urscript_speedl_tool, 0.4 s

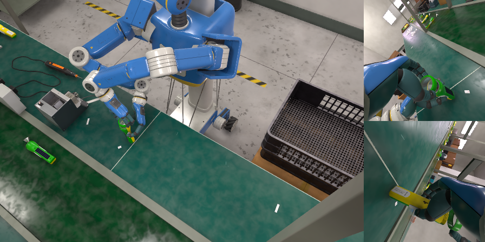R -315 1170 648, -73 48 -50, 57 2 -82, 31, tips 15 23 124, 20 69 125, 4 69 126. L -315 1074 646, 0 100 0, -83 0 56, 45, tips 16 -16 124, 21 -75 126, 4 -76 125. Base. Camera 2023, -4 86 51, 100 5 0

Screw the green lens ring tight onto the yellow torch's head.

speedl(in_tool([0.002, -0.002, 0.000, 0.00, 0.00, 0.00]), a=5) # right
rq_move(212) # right
set_thumb([0.000, 0.000, 0.000]) # right
set_index([0.000, 0.000, 0.000]) # right
set_middle([0.000, 0.000, 0.000]) # right
speedl(in_tool([0.010, -0.005, 0.016, -0.29, 0.02, 0.00]), a=5) # left
rq_move(175) # left
set_thumb([0.000, 0.000, 0.000]) # left
set_index([0.000, 0.000, 0.000]) # left
set_middle([0.000, 0.000, 0.000]) # left
set_base([0.000, 0.000, 0.000])
